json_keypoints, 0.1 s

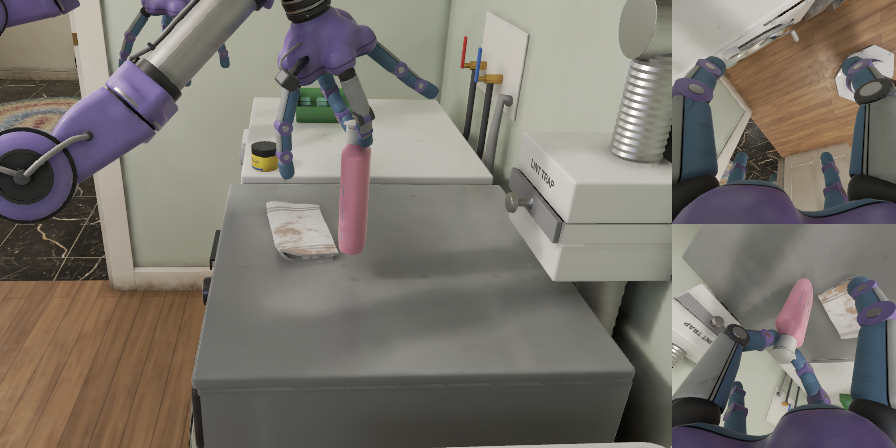R 722 -480 234, 39 -12 -91, 30 96 0, 25, tips 0 -22 178, 116 0 177, 0 23 178, -124 0 174. L 754 182 195, -1 8 -100, -26 -96 -7, 195, tips 0 110 179, 110 0 179, 0 -110 179, -110 0 179. Camera 151 -1139 529, 56 69 -46, 79 -62 3
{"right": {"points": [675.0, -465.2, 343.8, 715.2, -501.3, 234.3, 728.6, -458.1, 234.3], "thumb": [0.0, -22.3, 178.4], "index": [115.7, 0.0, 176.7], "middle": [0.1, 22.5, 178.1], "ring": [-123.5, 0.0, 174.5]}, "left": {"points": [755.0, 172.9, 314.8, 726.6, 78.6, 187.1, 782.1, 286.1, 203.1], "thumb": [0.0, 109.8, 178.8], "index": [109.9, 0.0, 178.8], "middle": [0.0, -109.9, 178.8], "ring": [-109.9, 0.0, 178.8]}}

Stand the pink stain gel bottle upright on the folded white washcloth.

{"right": {"points": [677.2, -418.6, 344.8, 721.3, -445.0, 235.3, 728.5, -415.4, 235.3], "thumb": [0.0, -4.6, 168.4], "index": [115.6, 0.0, 176.7], "middle": [0.0, -2.2, 163.4], "ring": [-128.8, 0.0, 170.9]}, "left": {"points": [754.8, 173.2, 314.8, 726.6, 78.7, 187.2, 782.1, 286.2, 203.1]}}
